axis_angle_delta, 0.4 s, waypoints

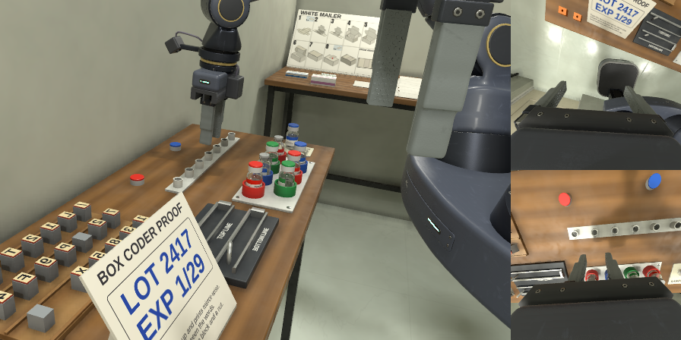R 515 -166 98, 6 -2 -100, -23 -97 0, 35. L 329 292 282, 0 0 -100, 0 -100 0, 110. Camera 425 597 353, 0 -92 -38, -100 -4 9

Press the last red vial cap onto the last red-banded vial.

right position: 11.0 2.6 -0.7; rotation: -0.24 -0.97 -0.04 2.9
left position: 0.0 0.0 0.0
